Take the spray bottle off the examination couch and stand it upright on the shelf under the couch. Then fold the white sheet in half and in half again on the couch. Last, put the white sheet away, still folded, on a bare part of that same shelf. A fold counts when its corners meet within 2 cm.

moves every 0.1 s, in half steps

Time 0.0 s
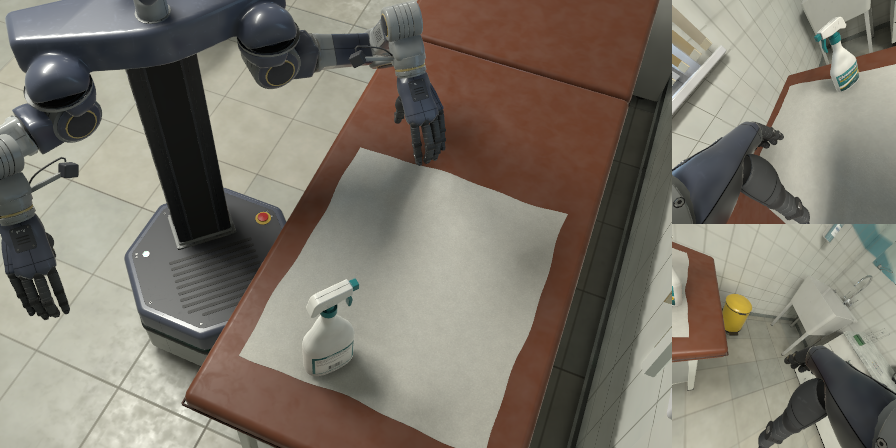C555 R379775410500600500536500407096t515488623i521606624m504606625r487607622l472604602e310769456 L539780498500600500464500593096t515512623i521394624m504394625r487393622l472396602e530786574

R499500502 L499498502
R521512497504500491500 L499482494496500499500
R558530489510498478500 L497456483489500495500
R580544482512496472500 L497440476484500494500
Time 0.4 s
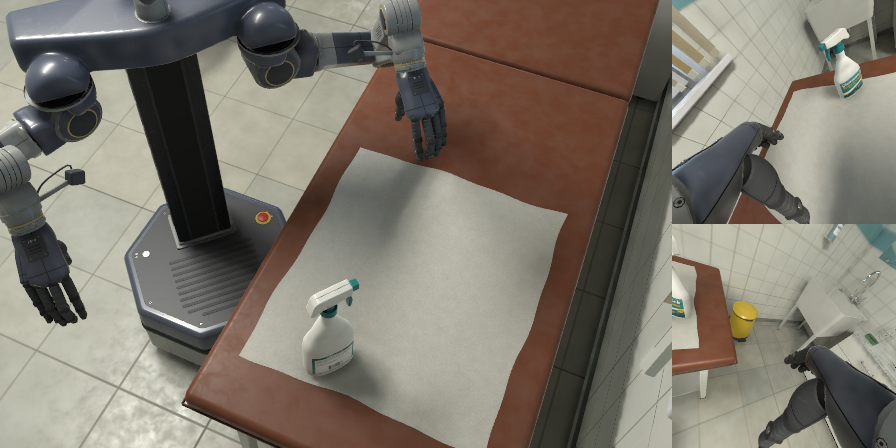C555 R388779409511599505537501407096t515488623i521606624m504606625r487607622l472604602e312773453 L538774495502600495464506593096t515512623i521394624m504394625r487393622l472396602e531784573

R586548480513498470500 L498436474483500493500
R586546483514498468500e538556480 L497434476483500493500e514466486
R585546485514498468500e538556487 L496434478483500493500e516464487
R585546485512498467500e540560491 L496436478483500493500e514468486
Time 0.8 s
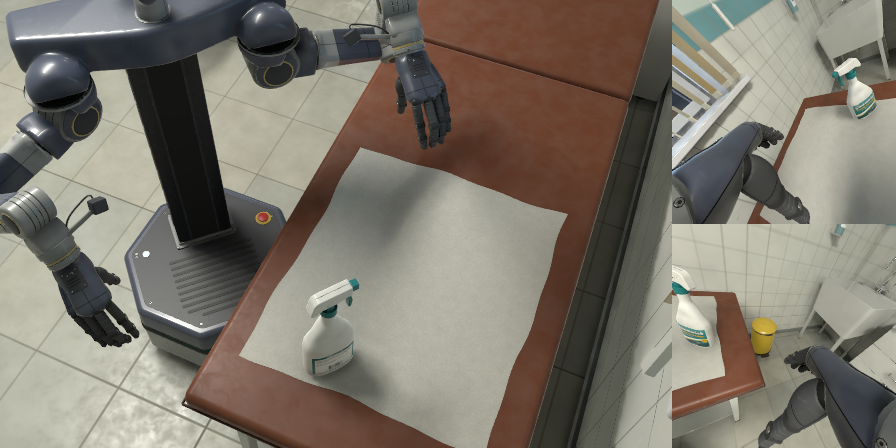C555 R411791404536592517539502408096t515488623i521606624m504606625r487607622l472604602e323789448 L538758488508598480465521591096t515512623i521394624m504394625r487393622l472396602e535775568

R584548482512498467500e542564495 L497436476483500493500
R584548482512498467500e547564498 L497436476483500493500
R584548482512498467500e548562501 L497436476483500493500
R586548483514498468500e551558503 L497436476483500493500
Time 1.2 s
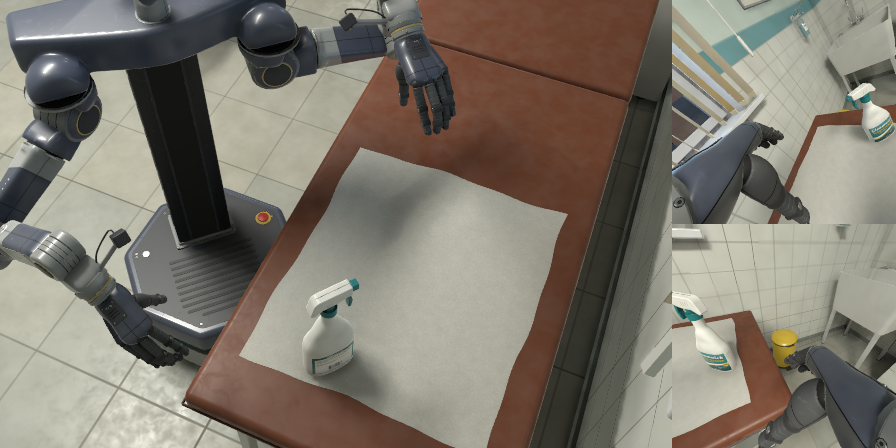C555 R429800401554580526541502409096t515488623i521606624m504606625r487607622l472604602e331799447 L538745483512595470466533588096t515512623i521394624m504394625r487393622l472396602e537769565

R587548482514498468500e552554506 L495438475483500493500
R586548480512498467500e554552510 L497438476483500493500
R584550482512498467500e555548511 L497436476483500493500
R586550483512498467500e559542509 L497436476483500493500
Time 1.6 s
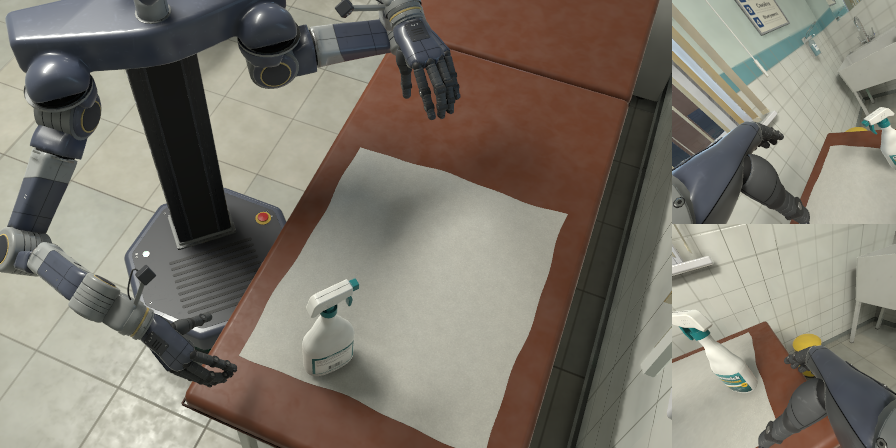C555 R449811397570562536544502410096t515488623i521606624m504606625r487607622l472604602e343809448 L538731477516589458468545583096t515512623i521394624m504394625r487393622l472396602e539763561

R587548482512500467500 L497438476483500493500
R586548480512500467500 L497436476483500493500
R586548480514498468500 L495436475483500493500
R562536486510500475500 L495454482488498497500
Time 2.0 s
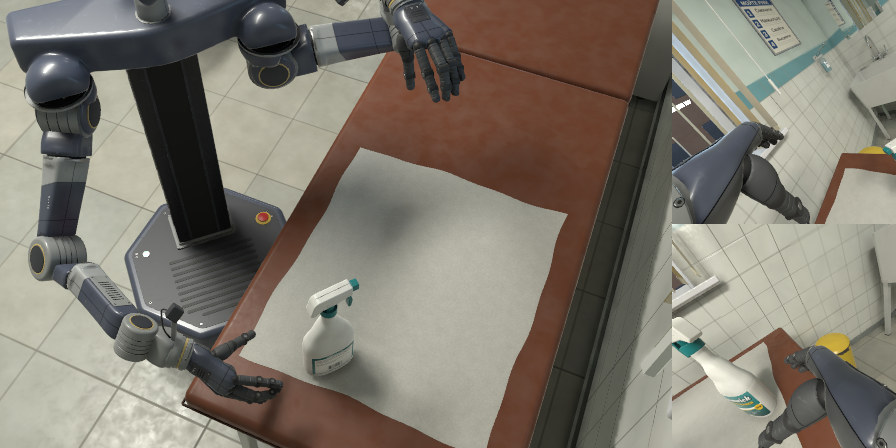C555 R469821394581540543547501412096t515488623i521606624m504606625r487607622l472604602e359816449 L538718470520583447470556577096t515512623i521394624m504394625r487393622l472396602e540756555

R526516493503502488500 L497480493494500498500
hold
hold
L496498502
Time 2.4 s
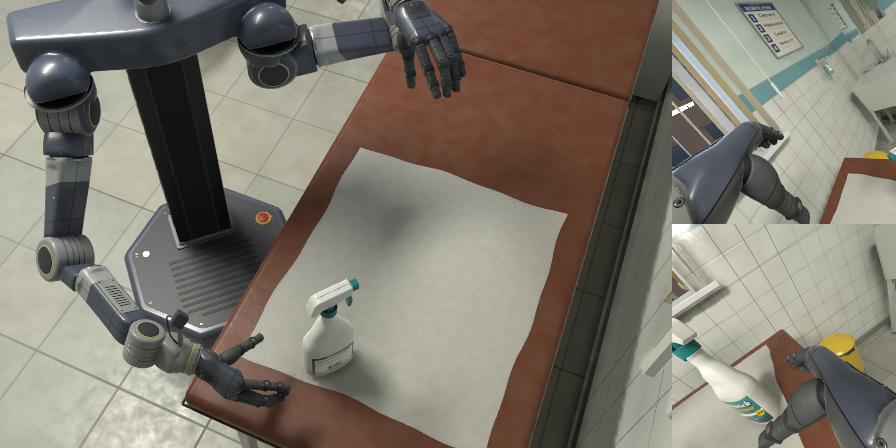C555 R470821393583537542546500411096t515488623i521606624m504606625r487607622l472604602e362817450 L538716470520582446471558576096t515512623i521394624m504394625r487393622l472396602e540755554

hold
R497498501
R496496502 L494498501
L493498503
hold
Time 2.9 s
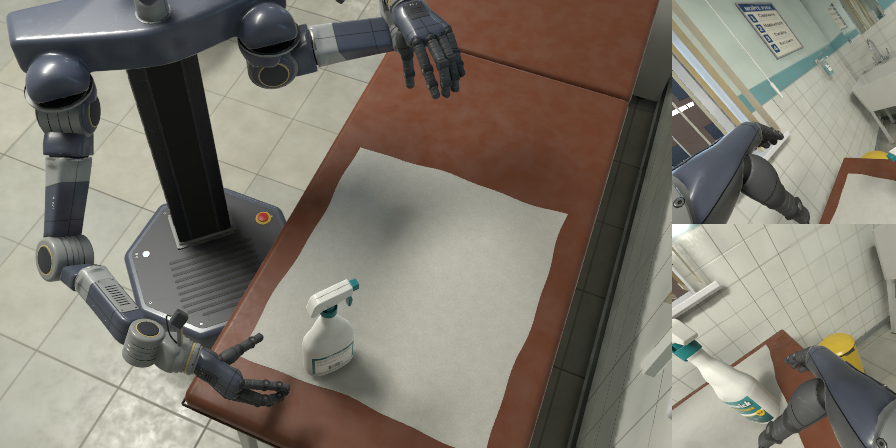C555 R470821393583537542545500411096t515488623i521606624m504606625r487607622l472604602e362818450 L537716470520582446471558576096t515512623i521394624m504394625r487393622l472396602e540755554

hold
R501500503t500501500i500499500m500499500r500499500
R523504513t500505501i500495501m500495500r500495500l500497502
R547510527i500495501
R557512534t500505501m500499500r500496500l500497502e525498495 L499498502
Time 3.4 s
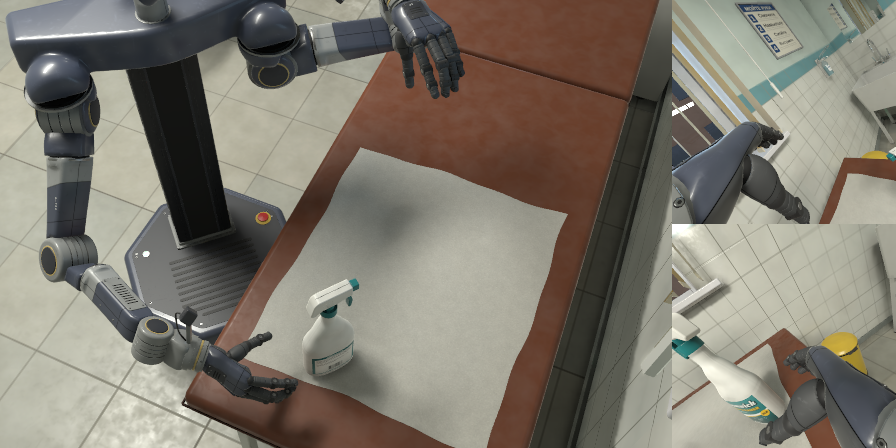C555 R475822396583538542546500411095t515492624i521601625m504602625r488602622l472602604e364818450 L537716470520582446471557576096t515512623i521394624m504394625r487393622l472396602e540755555

R558510532t500501500m500498500
R556508531
R555510532
R549508528
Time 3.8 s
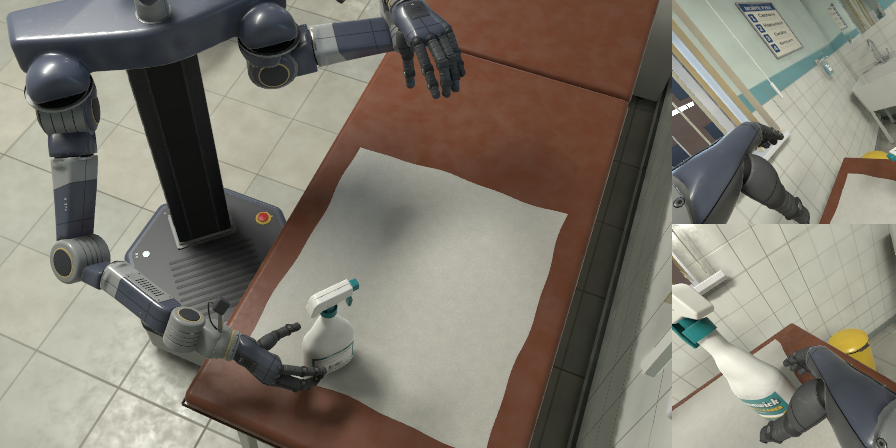C555 R488825402582538542546500411092t515493624i521600625m504601625r488601622l472601604e371817450 L537716470520582446471557576096t515512623i521394624m504394625r487393622l472396602e540755554

R542506524
R535504519
R528504516
R515502510
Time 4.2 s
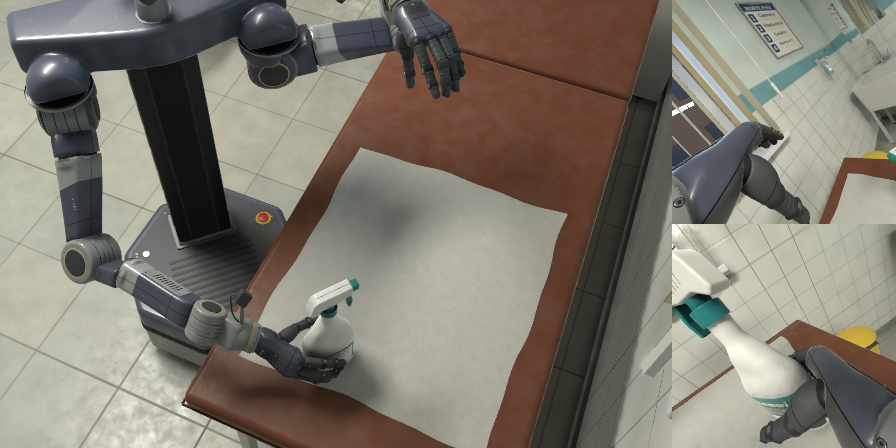C555 R497827407582538542546500411092t515493624i521600625m504601625r488601622l472601604e376817450 L537716470520582446471557576096t515512623i521394624m504394625r487393622l472396602e540755554

hold
hold
hold
Rt500507500i500495500m500495500r500495500l500496502
hold
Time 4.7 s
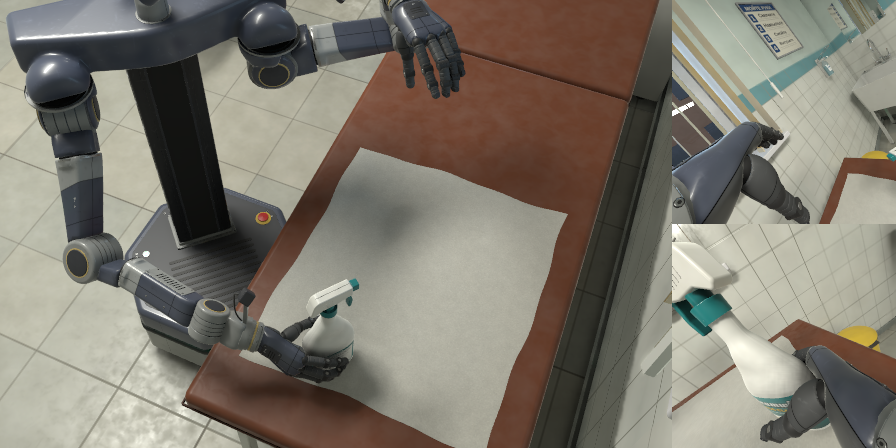C555 R498827407583538542545500411085t515497624i521597626m504598625r488598622l472599605e377817450 L537716470520582446471557576096t515512623i521394624m504394625r487393622l472396602e540755554

Rt500506500i500495500m500495500r500495500
Rt500506500i500495500m500495500r500495500l501496502
Rt500507500i500495500m500495500r500495500
Rt500507500i500495500m500495500r500495500l500497501
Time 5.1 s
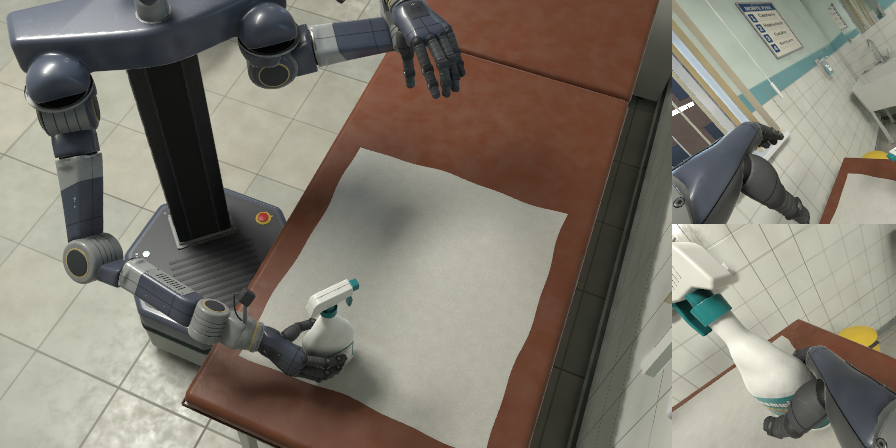C555 R498827407583538542546500411071t515505624i521591625m504591625r488592622l473594607e377817450 L537716470520582446471557576096t515512623i521394624m504394625r487393622l472396602e540755554

Rt500506500i500495500m500495500r500495500l500497501
Rt500505500i500495500m500495500r500495500l500496502
Rt500505500i500495500m500495500r500495500l500491501
Rt500505500i500495500m500495500r500495500l500493501
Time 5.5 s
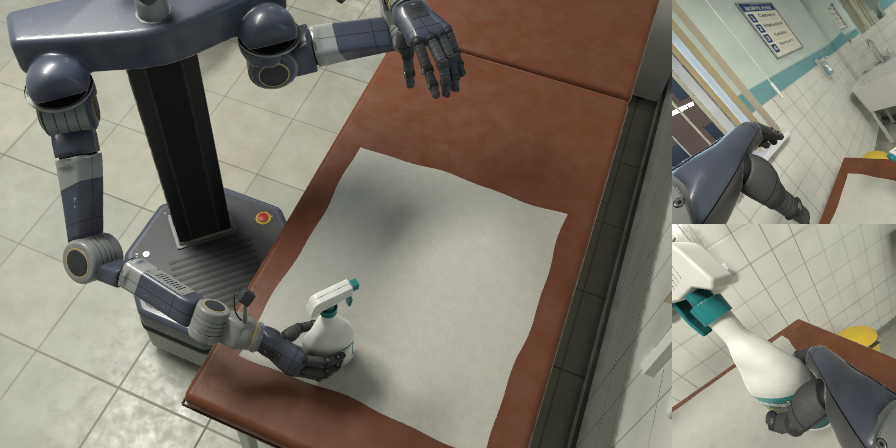C555 R498827407583538542545500411059t515512624i521585625m504585625r488586622l473586610e377817450 L537716470520582446471557576096t515512623i521394624m504394625r487393622l472396602e540755554

Ri500495500m500495500r500495500l500496500
Rt500504500i500501500m499500500r500499500l500496500
Rt500503500i500501500m500501500r500501500
Rt500506500i500497500m500498500r500499500l500496500
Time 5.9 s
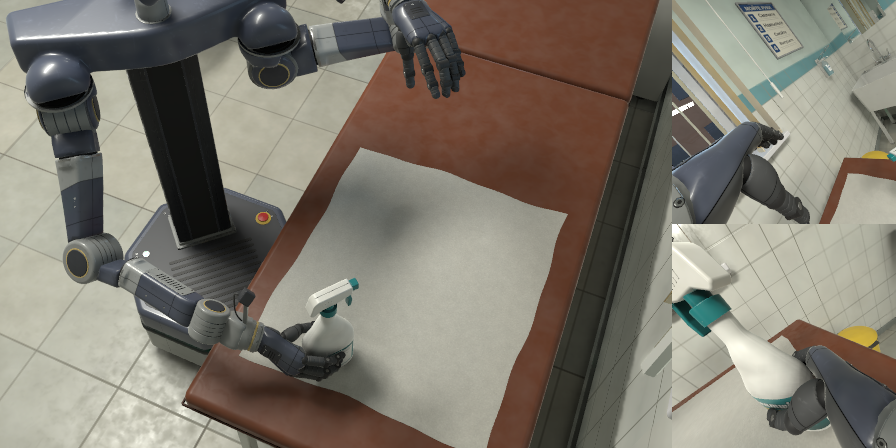C555 R498827407583538542546500411054t515515624i521584625m504584625r488584622l472582609e377817450 L537716470520582446471557576096t515512623i521394624m504394625r487393622l472396602e540755554

Rt501518497i500488499m500493499l500499500
Rt502530493i500482498m500490498r500496500l500498500
Rt502532491i500482497m500490498r500495500
Rt503533491i499481497m500489498l500497500
Ri499480497
Rl500497500
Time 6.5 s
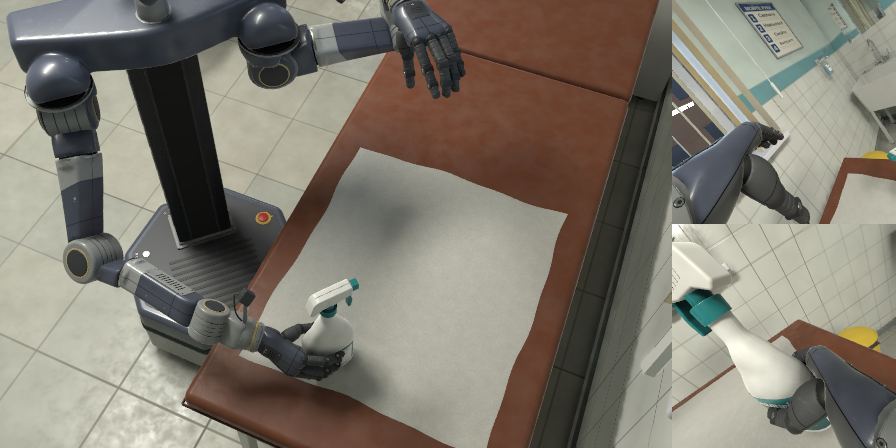C555 R498827407583538542546499411050t516517624i521582625m504582625r487583622l472581609e377817450 L537716470520582446471557576096t515512623i521394624m504394625r487393622l472396602e540755554

Rr500495499l501497500
hold
hold
hold
hold
hold
Rt502534490i500481497m501489498l500496500
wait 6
R498496503e509508508
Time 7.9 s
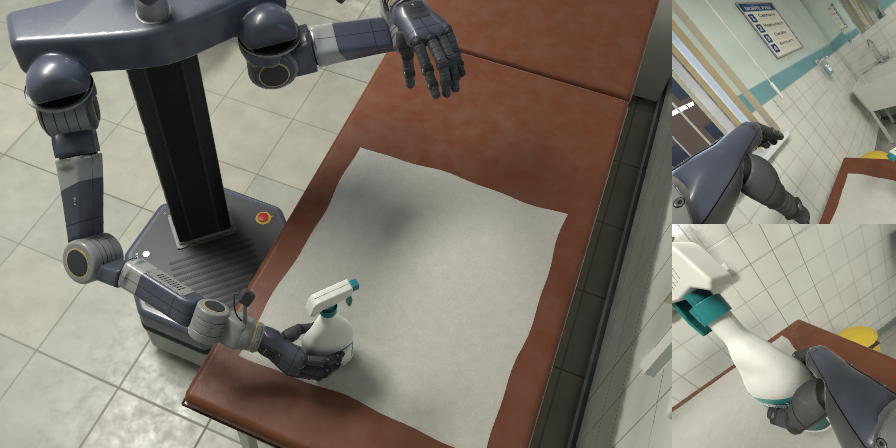C555 R498827407583538542546499411050t516517624i521581625m504582625r487582621l472580609e377817450 L537716470520582446471557576096t515512623i521394624m504394625r487393622l472396602e540755554

Re517516521
Re522518525
Re522516525
Re523514523
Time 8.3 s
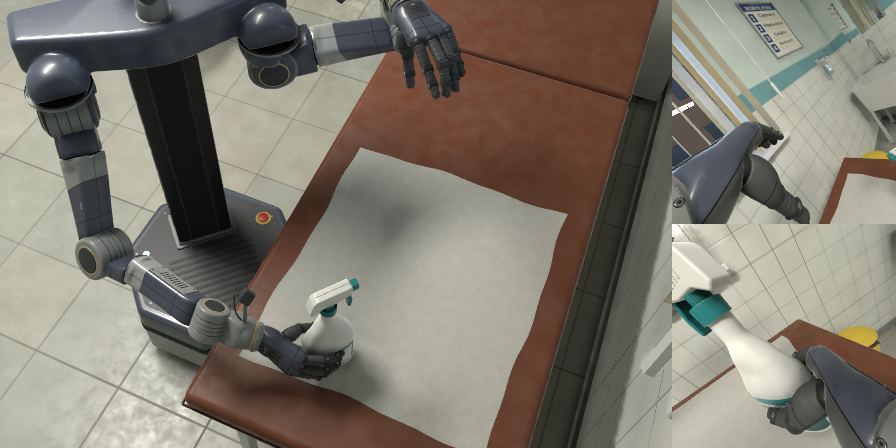C555 R498827407583538542546499411050t516517624i521581625m504582625r487582621l472580609e380821455 L537716470520582446471557576096t515512623i521394624m504394625r487393622l472396602e540755554

R497496501e523512523
R497480501e515506510
R493458503500502500500
R469444513501508498500
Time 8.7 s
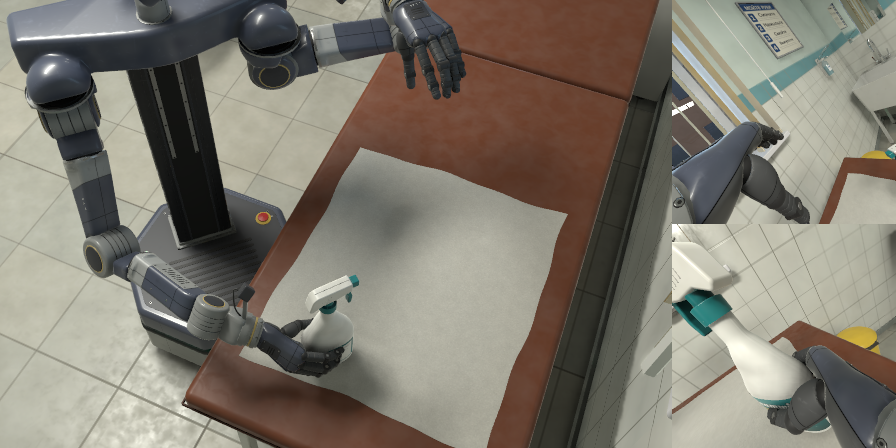C555 R497822408583538541544500410050t515517624i521581625m504582625r487582621l472580609e383823458 L538716470520582446470557576096t515512623i521394624m504394625r487393622l472396602e540755554

R438446528500514500500
R419468542500518500500
R412482544498522499500t501534490l502496501
R411492546498522499500
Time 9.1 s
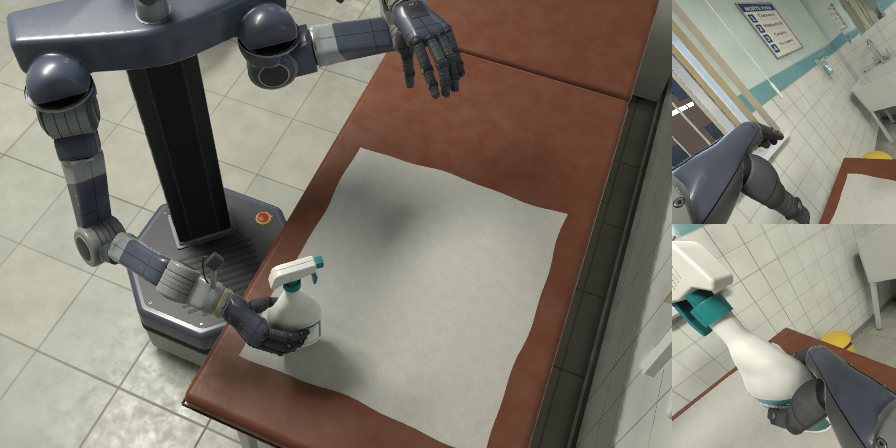C555 R480817416588538528530500405050t515517624i521581625m504582625r487582621l472580609e373832470 L537716470520582446471557576096t515512623i521394624m504394625r487393622l472396602e540755554

R411492546499522497500
R410494548501522498500t502534490r501495500l501498500
R410494548500522500500
R412494549498520499500
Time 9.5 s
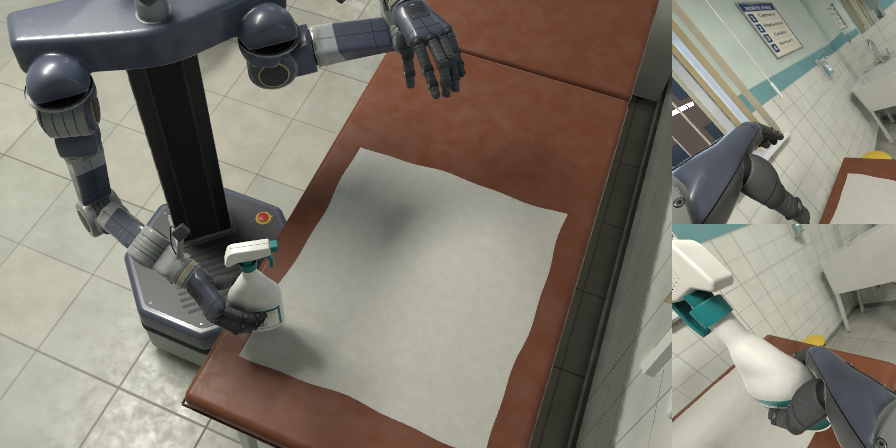C555 R460817425592538512513500401050t514516624i521581625m504582625r487583622l472581609e367839494 L537716470520582446471557576096t515512623i521394624m504394625r487393622l472396602e540755554

R413494550498520499500
R413496547500522500500
R414498548500526500500
R423500547500528500500
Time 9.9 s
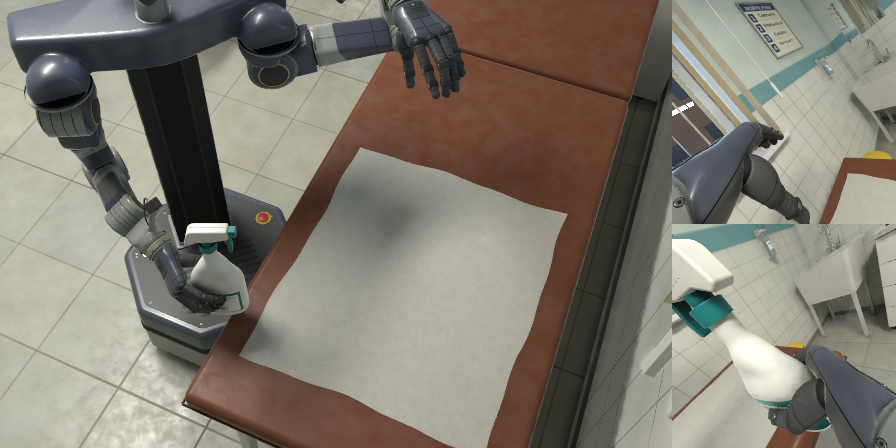C555 R442817435592538494493500400050t514516624i521581625m504582625r487583622l472581609e365836523 L537716470520582446471557576096t515512623i521394624m504394625r487393622l472396602e540755554

R432504543500530500500t504534490
R442510540498532499500
R448518537498532499500
R458536534500530500500
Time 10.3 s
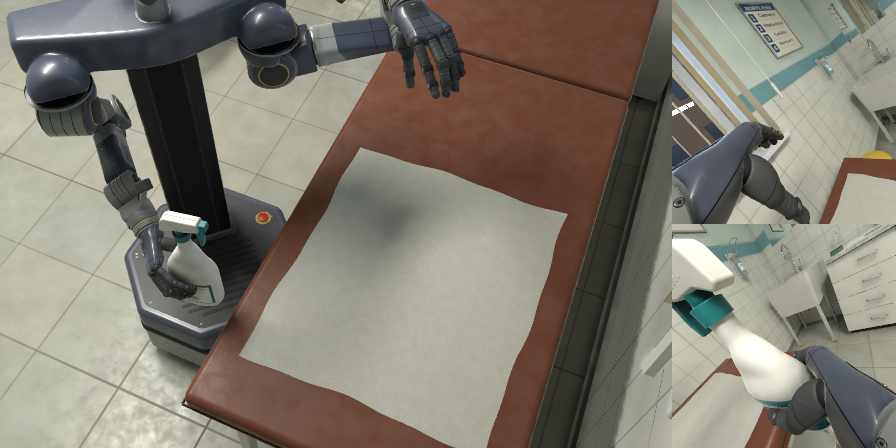C555 R429821442588538471469500405050t514516624i521581625m504582625r487583622l472581609e364822551 L537716470520582446471557576096t515512623i521394624m504394625r487393622l472396602e540755554

R464558529500526500500
R475578519500516500500
R486588510500506500500
R492592504
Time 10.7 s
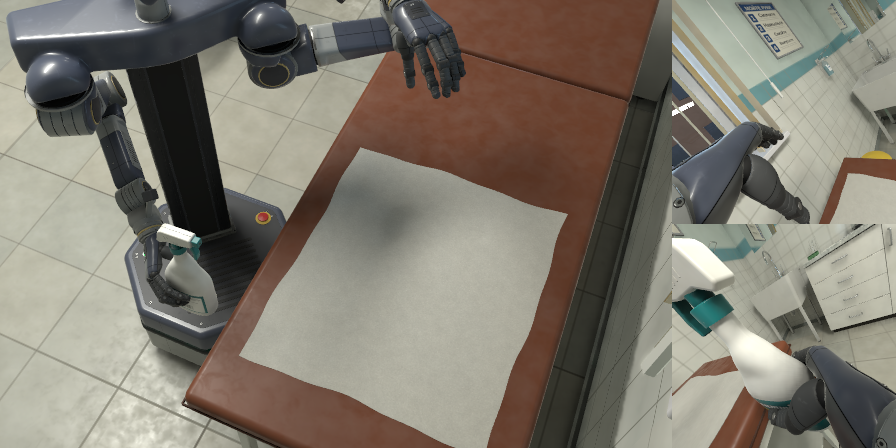C555 R425839445585538463460500409050t514516624i521581625m504582625r487582622l472581609e362812560 L537716470520582446470557576096t515512623i521394624m504394625r487393622l472396602e540755554

R493588503
R494558501t505534490m500490498
R496518502
hold
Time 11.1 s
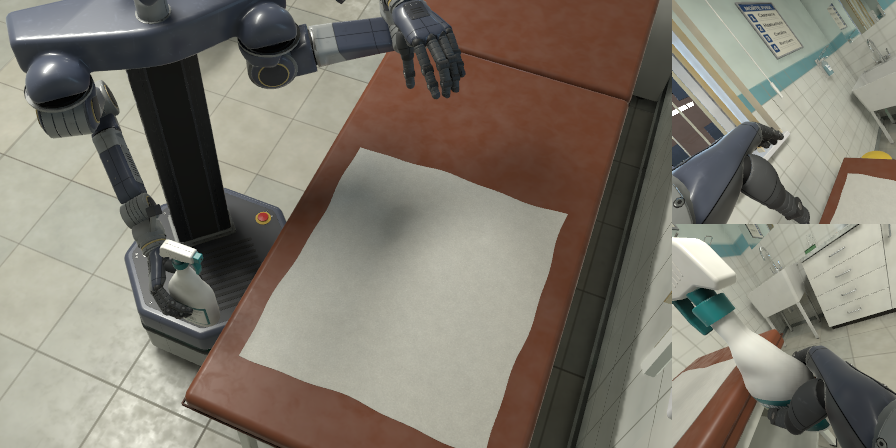C555 R424850445585537463460500409050t515516624i521581625m503582625r487582622l472580609e358815556 L537716470520582446471557576096t515512623i521394624m504394625r487393622l472396602e540755554

hold
R497496501
R497500501 L496502502
R497508501e502510501 L496510502e498508506
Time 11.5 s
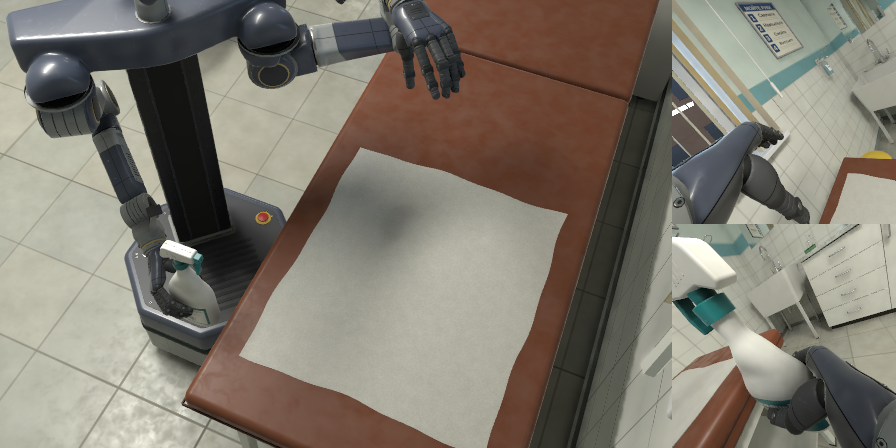C555 R424851445585538463460500409050t515516624i521581625m503582625r488582622l472580609e358815556 L537717470520582446471557576096t515512623i521394624m504394625r487393622l472396602e540755554

R497516501e502520501 L496518502e498518506
R497526501e501530503 L496526502e500528500
R497532501e501536503 L496534502e501536498
R498542503e499540502 L496544502e500544500
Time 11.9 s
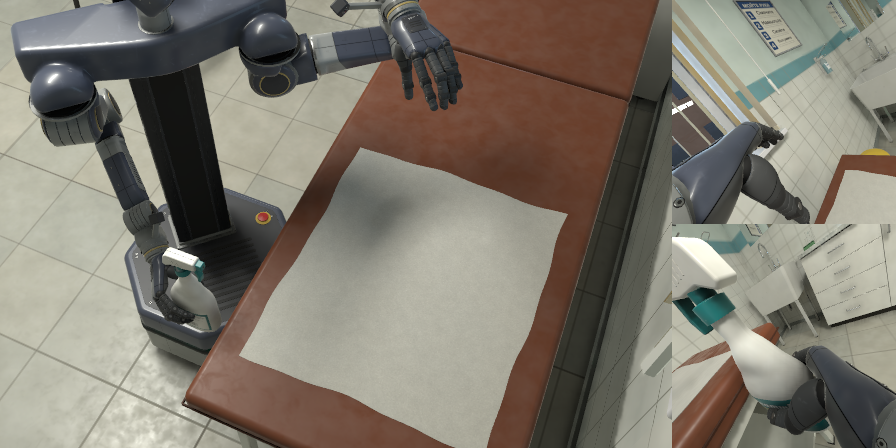C555 R424858445585538463460500409050t515516624i521581625m503582625r488582622l472580609e358822556 L537725470520582446470557576096t515512623i521394624m504394625r487393622l472396602e540762555

R498548503e498542499 L496550502e501550503
R497544501e500542500 L498544503e500546500
R497538501e500540500 L498540503e500542500
R497536501e499538502 L496540502e500540500
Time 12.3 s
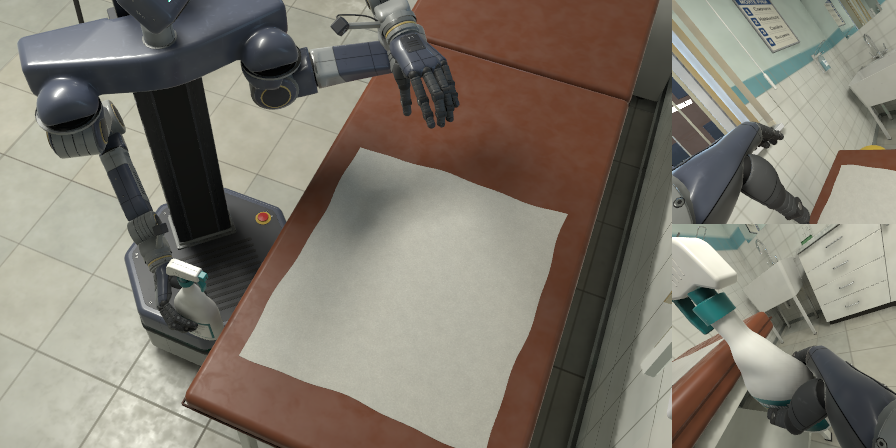C555 R424869445585538463460500409050t515516624i521581625m503582625r488582622l472580609e358831556 L537735470520582446471557576096t515512623i521394624m504394625r487393622l472396602e540772555

R496534502e501538503 L496536502e500538500
R497534501e501540503 L497536501e501538498
R497538501e502540501 L496538502e501540498
R499536502e500538500 L496538502e500540500
